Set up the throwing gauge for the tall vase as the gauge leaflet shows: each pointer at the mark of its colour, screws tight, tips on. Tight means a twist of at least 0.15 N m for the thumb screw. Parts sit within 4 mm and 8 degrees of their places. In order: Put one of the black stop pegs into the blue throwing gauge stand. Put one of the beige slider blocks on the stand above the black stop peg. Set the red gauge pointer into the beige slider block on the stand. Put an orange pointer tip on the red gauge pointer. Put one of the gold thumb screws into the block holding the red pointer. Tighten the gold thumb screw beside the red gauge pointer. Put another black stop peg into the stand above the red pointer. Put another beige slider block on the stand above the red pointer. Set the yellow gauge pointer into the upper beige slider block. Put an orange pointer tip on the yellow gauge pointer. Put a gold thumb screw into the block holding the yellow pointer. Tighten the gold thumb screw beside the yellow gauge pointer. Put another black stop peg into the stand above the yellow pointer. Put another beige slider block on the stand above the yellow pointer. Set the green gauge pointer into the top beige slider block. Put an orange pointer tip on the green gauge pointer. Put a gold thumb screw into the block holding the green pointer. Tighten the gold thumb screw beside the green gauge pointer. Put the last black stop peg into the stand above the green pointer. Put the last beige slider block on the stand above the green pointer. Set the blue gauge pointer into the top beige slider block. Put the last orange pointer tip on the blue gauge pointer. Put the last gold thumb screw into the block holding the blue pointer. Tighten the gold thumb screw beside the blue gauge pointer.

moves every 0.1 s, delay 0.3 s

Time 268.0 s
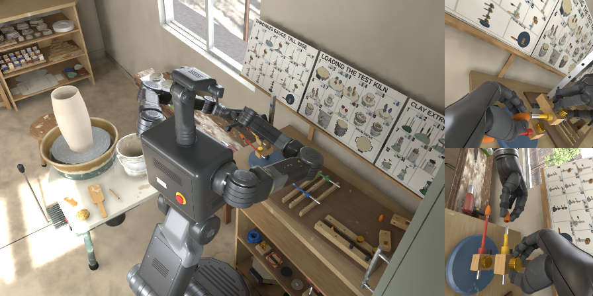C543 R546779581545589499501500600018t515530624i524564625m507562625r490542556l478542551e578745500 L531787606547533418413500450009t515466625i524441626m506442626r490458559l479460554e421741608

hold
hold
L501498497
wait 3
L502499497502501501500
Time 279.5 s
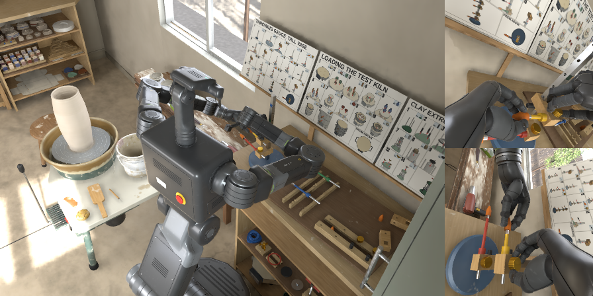C543 R546779581545589501498501600018t515531624i523565625m506563625r490543556l478542551e579742500 L534786601549536421415500448008t516465625i523441626m506443626r490457556l478459551e421739608

R503499495500451501500t500498500i500503500m500502500e520484469
R502499497500455501500t500497500i500503500m500503500e514483478
R503498498501460501500
R503499498501463501500
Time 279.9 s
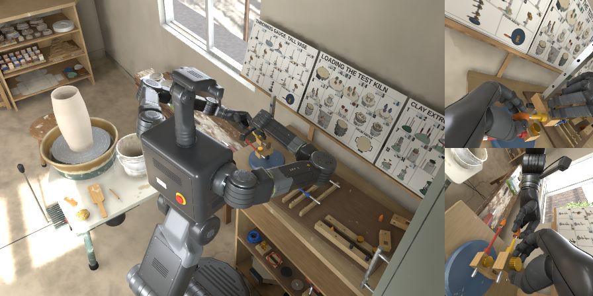C543 R546779581539589523446501584023t515529624i523568625m506565625r490542556l478542551e587739489 L534786601549536421415500448008t516465625i523441626m506443626r490457556l478459551e421739608

R503499499500463501500
R503499499500462501500t500499500i500498500m500501500r500500503l500499501e491519512
R503498499500458501500r500499504l501498505
R503499499500453501500t500499500i500499500r500499507l500499504
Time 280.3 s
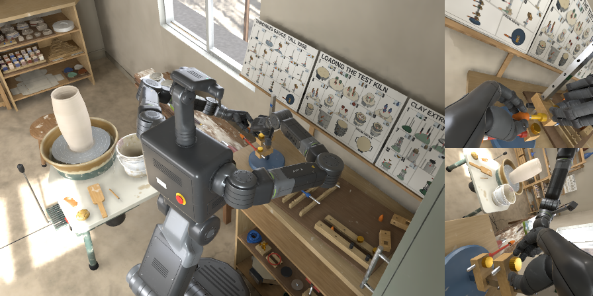C543 R546779581520589541409501542028t515526624i523570625m506568625r490542556l478542551e590735482 L534786601549536421415500448008t516465625i523441626m506443626r490457556l478459551e421739608

R502498500501459501500t500505500i500495500m500495500r500499507l501499507
R500499499500474500500t500504500i500495500
R500499498500488499500t500504500i500495500m500495500
R501499498t500504500i500500499m500495500
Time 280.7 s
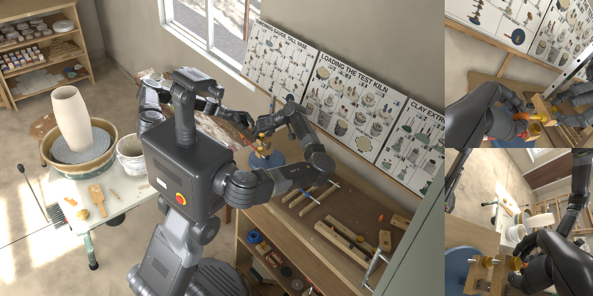C543 R546779581492589545401500483028t515526624i523569625m506568625r490540562l478540556e585741490 L534786601549536421415500448008t516465625i523441626m506443626r490457556l478459551e421739608

R501499498500501499500t500499500m500495500
R500499498500504500500t500502499i500497499m500499499
R500499498500514500500t501506498i500494500m500497498r500500499l500500498 Lt499491497i499505498
R499500498500528500500t501507498r500500497e515499476
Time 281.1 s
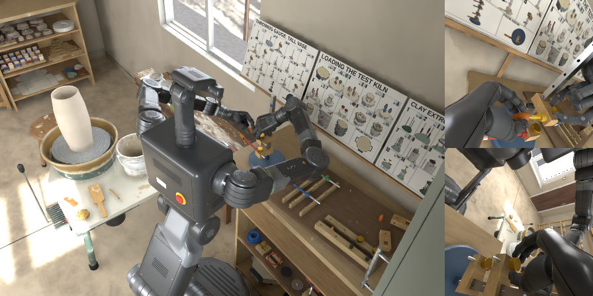C543 R546779581485589543406500467020t515529625i524566625m506563626r490540566l479539560e582741496 L534786601549536421415500448008t516465625i523441626m506443626r490457556l478459551e421739608

R498500498500539499500t501507498i499495499m500496498l500500497
R498499498500543499500t501508498r500500497
R498499498500542500500t501509498i499494498m500495498r500500497l501500498
R497499499501541501500t502510498i499493498l501501498e507494488
